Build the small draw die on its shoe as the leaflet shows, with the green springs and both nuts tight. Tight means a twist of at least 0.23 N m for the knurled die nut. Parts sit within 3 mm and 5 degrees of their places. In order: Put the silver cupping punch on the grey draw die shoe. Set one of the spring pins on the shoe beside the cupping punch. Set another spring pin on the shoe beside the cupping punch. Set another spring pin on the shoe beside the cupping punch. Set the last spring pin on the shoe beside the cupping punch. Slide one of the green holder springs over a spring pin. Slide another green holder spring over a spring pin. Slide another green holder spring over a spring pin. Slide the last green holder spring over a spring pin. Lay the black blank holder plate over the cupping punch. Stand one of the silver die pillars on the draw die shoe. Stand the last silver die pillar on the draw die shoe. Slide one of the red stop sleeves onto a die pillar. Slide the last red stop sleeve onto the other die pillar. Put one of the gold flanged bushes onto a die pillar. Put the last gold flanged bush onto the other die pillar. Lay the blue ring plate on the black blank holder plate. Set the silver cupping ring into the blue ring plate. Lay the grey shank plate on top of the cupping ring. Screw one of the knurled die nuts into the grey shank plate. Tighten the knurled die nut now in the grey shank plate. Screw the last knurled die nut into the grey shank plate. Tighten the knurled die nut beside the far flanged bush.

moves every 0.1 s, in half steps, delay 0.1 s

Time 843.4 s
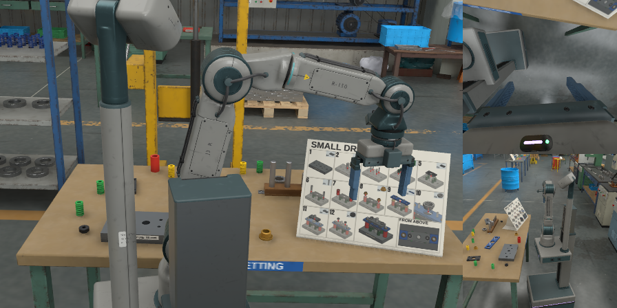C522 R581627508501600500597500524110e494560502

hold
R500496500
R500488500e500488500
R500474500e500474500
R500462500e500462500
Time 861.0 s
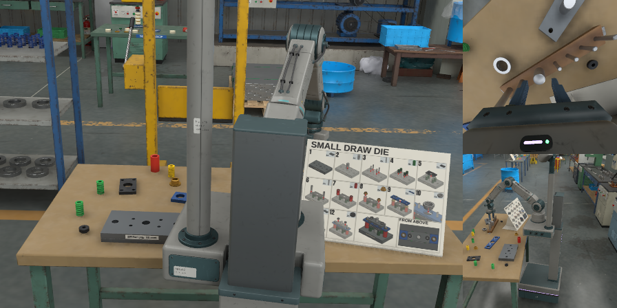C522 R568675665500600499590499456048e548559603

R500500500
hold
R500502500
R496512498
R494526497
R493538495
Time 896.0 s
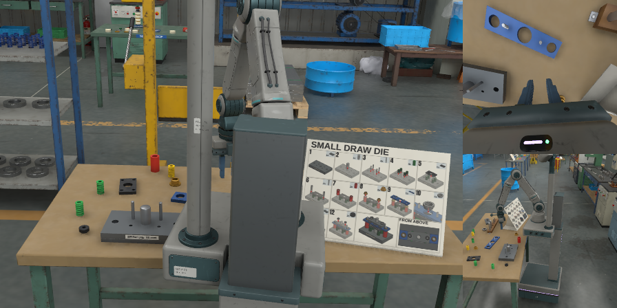C522 R501667621500600500597500526026e515533580

R621498553500536500500
R624496555500536500500
R626498560500534500500
R629498564502534498500
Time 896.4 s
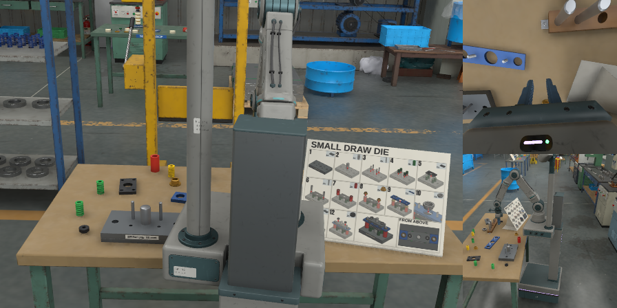C522 R530666634500600499600500497026e531537586

R627500564502534498500
R620502563500534500500
R618502561500534500500
R620500559500534500500
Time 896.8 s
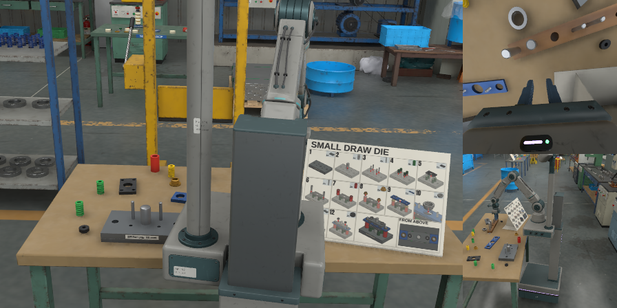C522 R552666646500600499597500476026e539543591

R616496553502532500500
R609498548502530498500
R596510541500526498500
R582522535500522500500
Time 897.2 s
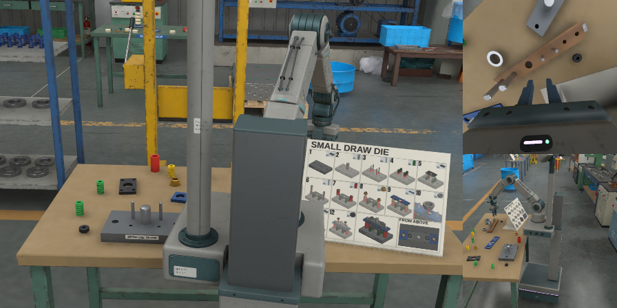C522 R579666659500600499587499451026e552555599

R561530526502518500500
R540530518502514500500
R517526508
R506520503
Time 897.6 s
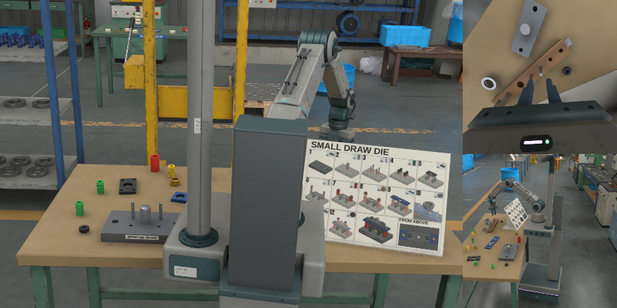C522 R590672664500600499581500442026e556563602

hold
hold
hold
hold
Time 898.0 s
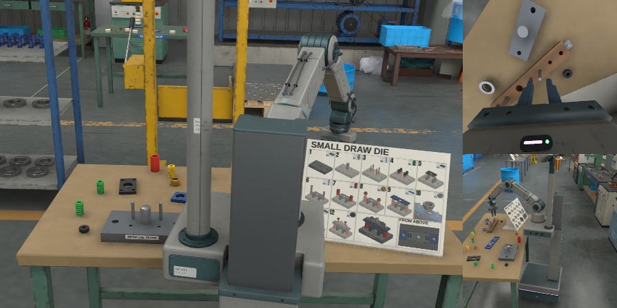C522 R591674665500600500581500441026e557565603

R500512498
R500524498
R500536498
R500538500
R500538500
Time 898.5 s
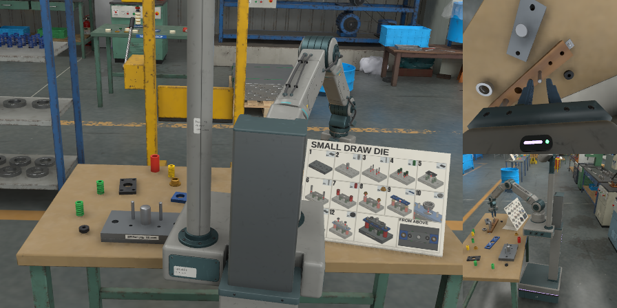C522 R591678664500600500581500441026e558567604

R500532502
R498526500
R498520498
R498512498
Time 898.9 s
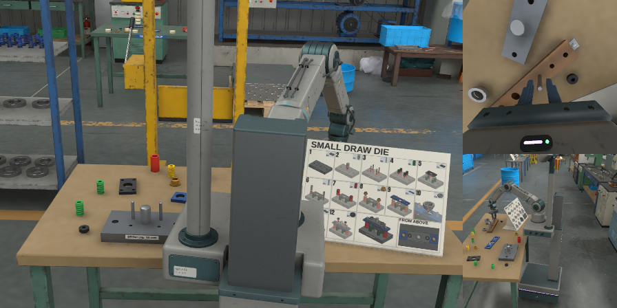C522 R591686664500600499581500441026e559572606

R500508500
hold
R500502500
R500500500500500500474
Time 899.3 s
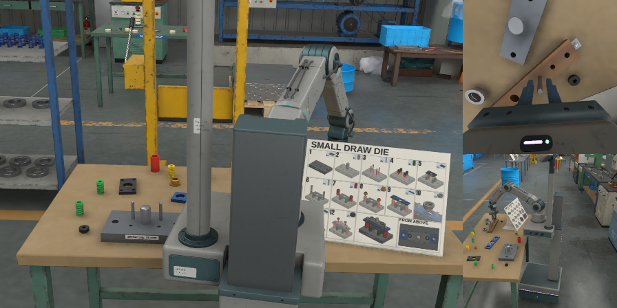C522 R591688664500600500581500441026e559573606

hold
hold
hold
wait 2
R498492500
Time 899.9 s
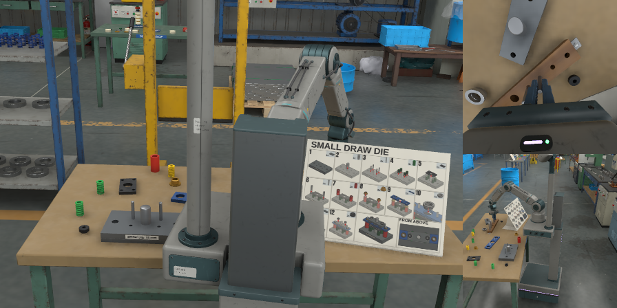C522 R591688664500600500581500441009e559573607

R498482498
R498470498
R498462500
R498464500
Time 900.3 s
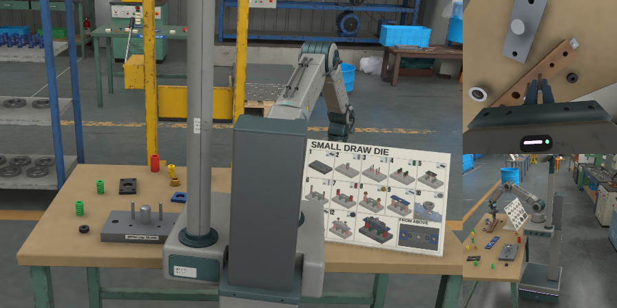C522 R590682664500600500581500441009e558569605

R498476500
R500488500
hold
hold
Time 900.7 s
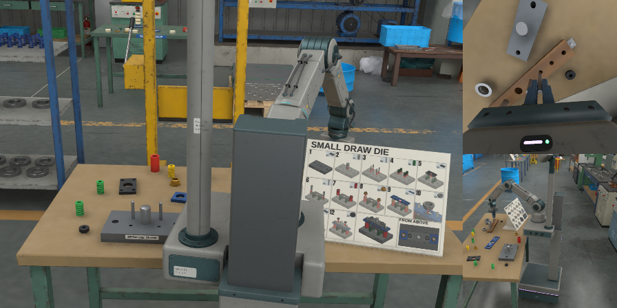C522 R590679664500600500581500441009e557567604

hold
R487482491500496500500
R472464481500488500500
R455444466500478500500
R441436451500470500500
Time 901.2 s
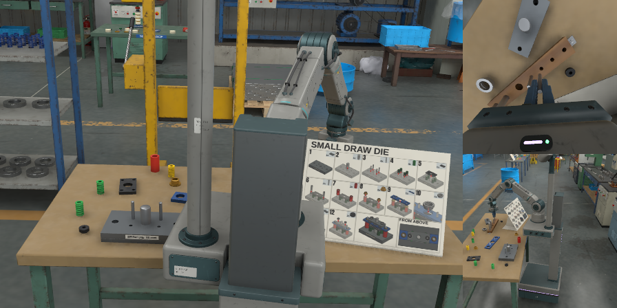C522 R586674662500600500584500446009e555559600

R428430438500464500500
R419432429498462500500
R414438424498460500500
R412444424498460500500
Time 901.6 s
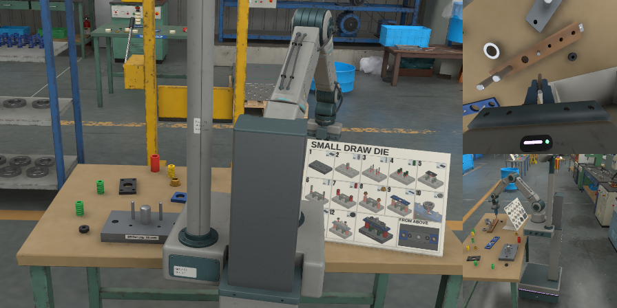C522 R571660648501600500595499470009e546541587

R399454435498460500500
R387466448498462500500
R376480465498462500500
R375490478500464500500
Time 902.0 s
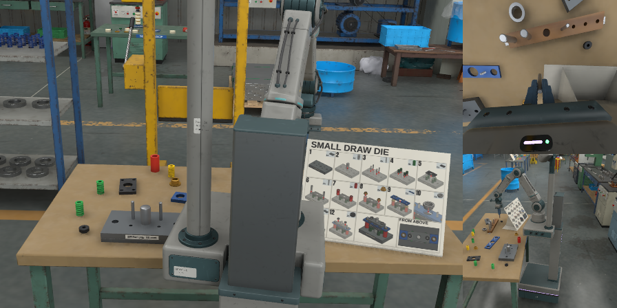C522 R550651635501600500600499498009e536530575

R374496482500464502500
R372498480498466502500
R371502476498466500500
R373506474500468500500
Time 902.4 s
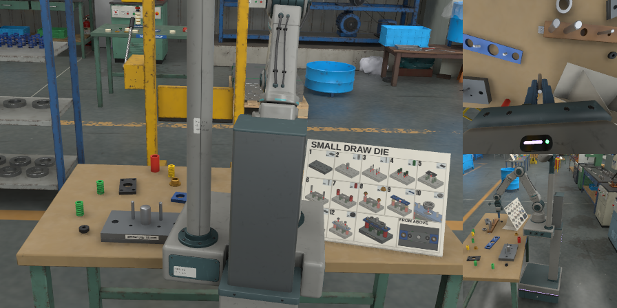C522 R526651631501600500598499521009e529528573

R374510468500470502500
R378510461500470502500
R379508455500470500500
R383506451500472500500
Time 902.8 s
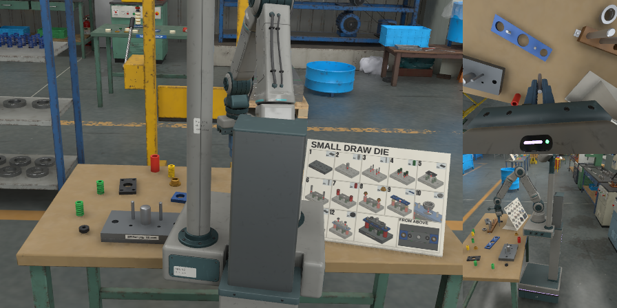C522 R500652624501600500590500543009e519527572

R386504444500474500500
R390502440500474502500
R391506434500476502500
R393510430500478500500
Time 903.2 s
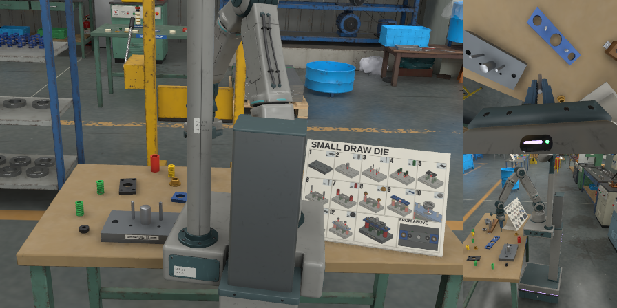C522 R473653611501600501579499562009e507527569

R389512432498478500500
R386512438498478500500
R384520443500478500500
R388530444500478502500
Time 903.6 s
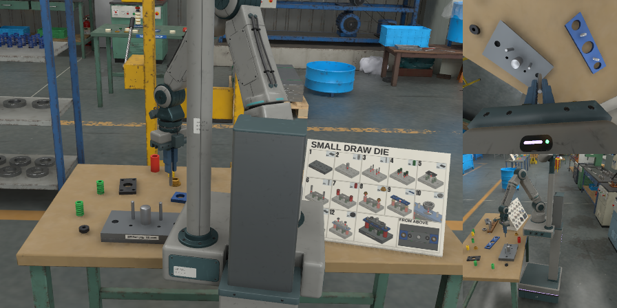C522 R453656598501600500569499572009e497530568

R403542451500482502500
R424552463500484502500
R447562473500486500500
R464566481500488500500
